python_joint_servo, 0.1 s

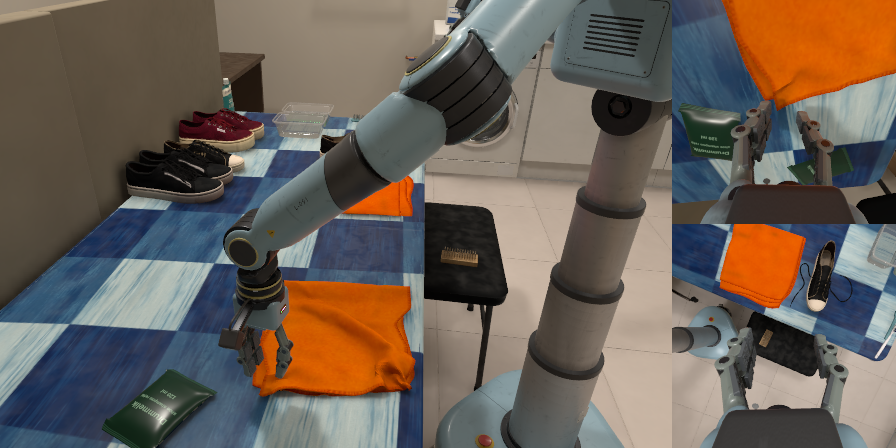R joints 47 5 74 29 -108 -61, 620 -190 1118, 18 39 -90, 94 -35 3, 75. L joints -32 61 61 83 -49 -91, 130 701 809, -1 -1 -100, -83 -56 1, 34. Torso joints 603. Camera -406 968 1391, 70 -52 -49, -59 -81 1
right.servo_j([0.815, 0.086, 1.285, 0.501, -1.887, -1.072])
right.gripper.move(0.075)
left.servo_j([-0.563, 1.073, 1.060, 1.452, -0.857, -1.592])
left.gripper.move(0.034)
torso.move(0.603)

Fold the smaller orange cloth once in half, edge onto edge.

right.servo_j([0.815, 0.087, 1.287, 0.503, -1.887, -1.071])
left.servo_j([-0.471, 1.047, 0.967, 1.441, -0.895, -1.747])
